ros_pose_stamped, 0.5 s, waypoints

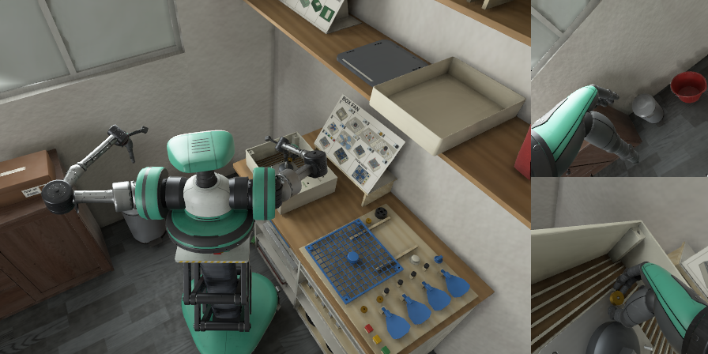R 604 -332 811, -1 0 -100, 81 -59 -1, 31, tips 15 24 124, 24 70 125, 6 70 125, -10 40 66, -21 39 59. L 365 405 1096, 0 0 -100, -91 -42 0, 96, tips 15 12 123, 21 -106 124, 4 -106 125, -13 -107 122, -28 -104 102. Base. Camera -839 -221 2271, 67 1 -74, 1 -100 -1
right_pose: {position: {x: 0.6037, y: -0.3322, z: 0.8114}, orientation: {x: -0.892, y: -0.452, z: 0.003, w: 0.001}}
right_gripper: {position: 0.0310}
right_thumb: {thumb_x: 0.0150, thumb_y: 0.0239, thumb_z: 0.1244}
right_index: {index_x: 0.0240, index_y: 0.0701, index_z: 0.1249}
right_middle: {middle_x: 0.0058, middle_y: 0.0696, middle_z: 0.1254}
right_ring: {ring_x: -0.0096, ring_y: 0.0403, ring_z: 0.0659}
right_little: {little_x: -0.0215, little_y: 0.0388, little_z: 0.0593}
left_pose: {position: {x: 0.3650, y: 0.4046, z: 1.0958}, orientation: {x: -0.844, y: 0.536, z: -0.001, w: 0.001}}
left_gripper: {position: 0.0960}
left_thumb: {thumb_x: 0.0151, thumb_y: 0.0120, thumb_z: 0.1231}
left_index: {index_x: 0.0211, index_y: -0.1057, index_z: 0.1242}
left_middle: {middle_x: 0.0040, middle_y: -0.1062, middle_z: 0.1253}
left_ring: {ring_x: -0.0125, ring_y: -0.1069, ring_z: 0.1215}
left_little: {little_x: -0.0281, little_y: -0.1044, little_z: 0.1022}
base: {forward: 0.0000, left: 0.0000, turn_left: 0.000}

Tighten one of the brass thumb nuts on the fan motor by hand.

right_pose: {position: {x: 0.6032, y: -0.3325, z: 0.8127}, orientation: {x: -0.750, y: -0.662, z: -0.001, w: 0.001}}
right_gripper: {position: 0.0183}
right_thumb: {thumb_x: 0.0151, thumb_y: 0.0307, thumb_z: 0.1241}
right_index: {index_x: 0.0237, index_y: 0.0636, index_z: 0.1252}
right_middle: {middle_x: 0.0063, middle_y: 0.0627, middle_z: 0.1251}
right_ring: {ring_x: -0.0106, ring_y: 0.0402, ring_z: 0.0659}
right_little: {little_x: -0.0213, little_y: 0.0391, little_z: 0.0591}
left_pose: {position: {x: 0.3652, y: 0.4048, z: 1.0957}, orientation: {x: -0.844, y: 0.536, z: 0.000, w: 0.002}}
base: {forward: 0.0000, left: 0.0001, turn_left: 0.000}
